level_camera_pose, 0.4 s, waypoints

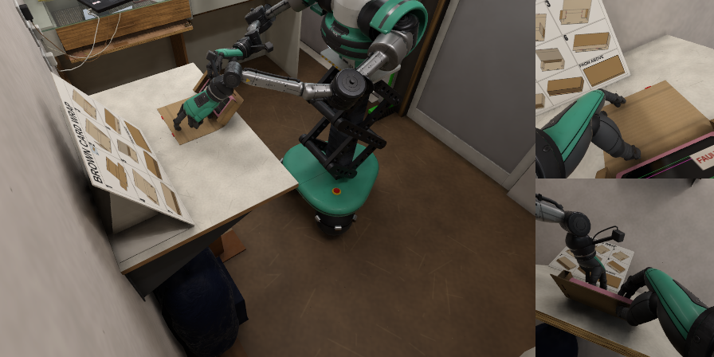R -172 673 993, -36 62 -70, -59 -73 -35, 15, tips 14 31 125, 24 61 125, 6 61 125, -10 42 56, -22 42 51. L -238 723 853, -21 94 28, 86 4 51, 93, tips 13 5 124, 24 -103 125, 6 -102 125, -10 -40 66, -21 -39 60. Base. Camera 1694, 0 77 64, 100 1 0
R457668498464562430441427465015t500500500i500500500m500500500r500500500l500500500 L441681463479594528586504551093t500500500i500500500m500500500r500500500l500500500 B500500500

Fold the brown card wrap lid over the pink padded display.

R455668497471570434434435461000t502519494i499493498m500492497l501499501 L437683461478594527586506551095t502503501r500500499
